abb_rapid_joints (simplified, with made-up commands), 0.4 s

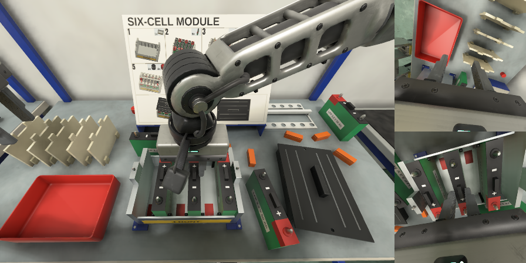R joints 111 12 -104 121 -76 72 103, 279 7 123, 0 0 -100, -1 100 0, 20. L joints 136 81 -116 123 -74 103 -40, 320 342 217, 0 0 -100, 99 15 0, 50. Torso joints 411. Base. Head 0 49. Camera 118 0 432, 66 0 -75, 0 -100 0
T_ROB_R: MoveAbsJ [111.4,11.8,-104.3,120.6,-75.9,71.5,103.2], v10, fine, tool0;
T_ROB_R: g_MoveTo 19.8;
T_ROB_L: MoveAbsJ [136.3,81.3,-115.9,122.8,-73.5,103.4,-39.7], v10, fine, tool0;
T_ROB_L: g_MoveTo 49.8;
Set_torso [411.4];
Set_base [0.0,0.0,0.0];
Set_head [0.0,48.7];

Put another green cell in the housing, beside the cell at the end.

T_ROB_R: MoveAbsJ [114.3,24.1,-98.2,125.7,-64.9,78.4,93.9], v200, fine, tool0;
T_ROB_L: MoveAbsJ [136.3,81.2,-115.9,122.8,-73.5,103.4,-39.6], v10, fine, tool0;
